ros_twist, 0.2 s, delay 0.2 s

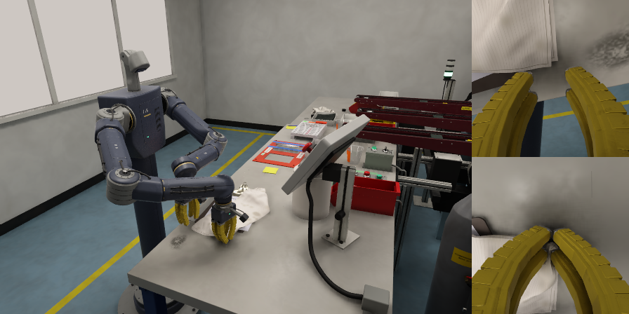R 590 -351 870, 0 0 -100, -37 -93 0, 2. L 410 -300 898, 0 1 -100, -28 -96 0, 38. Camera 973 -1339 1661, -29 88 -38, 95 31 -3

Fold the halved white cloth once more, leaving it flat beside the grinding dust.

right_twist: {linear: {x: 0.000, y: 0.000, z: 0.000}, angular: {x: 0.00, y: 0.00, z: 0.00}}
right_gripper: {position: 0.000}
left_twist: {linear: {x: 0.008, y: -0.002, z: -0.056}, angular: {x: 0.00, y: 0.00, z: 0.00}}
left_gripper: {position: 0.036}
